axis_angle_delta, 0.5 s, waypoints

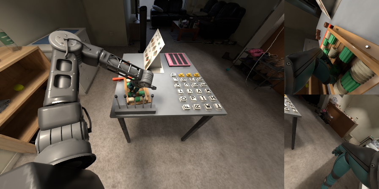R 433 -365 162, 0 0 -100, 100 0 0, 96, tips 15 -12 123, 21 106 124, 4 106 125, -13 107 122. L 334 520 43, -53 5 -85, -28 -95 11, 21, tips 15 -22 124, 15 -72 125, 7 -44 72, -10 -41 64. Base. Head 63 49. Camera 195 70 555, 30 59 -75, 89 -45 0

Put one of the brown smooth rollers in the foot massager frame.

left position: 1.4 0.8 5.7; rotation: -0.01 -0.96 0.27 3.6; gripper: 2.1; thumb: 0.0 -0.1 0.0; index: 0.0 -0.1 0.0; middle: 0.0 0.1 0.3; ring: 0.0 0.0 0.2
base: 0.0 0.0 0.0
head: -0.1 0.0
